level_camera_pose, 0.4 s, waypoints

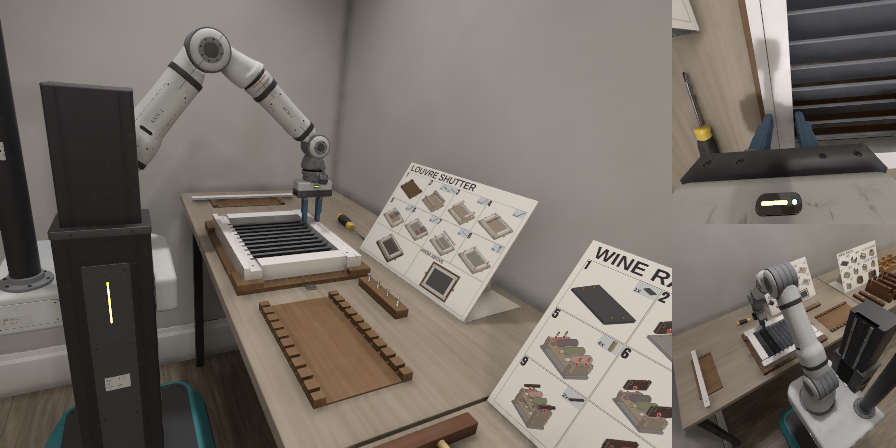R -43 379 1156, 1 100 1, -90 1 -44, 31. Base. Camera 445, 3 32 95, 100 -9 0
R489595539501600501410501456031 B500500500

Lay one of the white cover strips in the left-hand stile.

R488587539501600500410501456031
